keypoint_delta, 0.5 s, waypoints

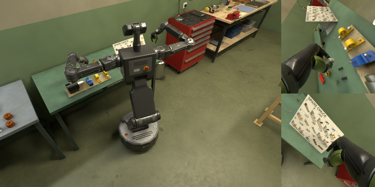R 146 834 1629, 1 100 0, -76 0 65, 14, tips 15 27 125, 15 67 125, 7 44 74, -10 40 66, -21 39 60. L -560 955 1335, -25 94 24, -70 0 -71, 4, tips 15 -32 124, 16 -58 126, 7 -45 63, -10 -43 56, -22 -42 51. Base. Camera 1980, 0 71 71, 100 0 0

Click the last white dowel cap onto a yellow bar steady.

R500499500503501498496501504t500500500i500500499m500500500r500500500l500500501 L567538465515501519514501505t501495499i500505499m500500501r500501500l500500500 B500500500
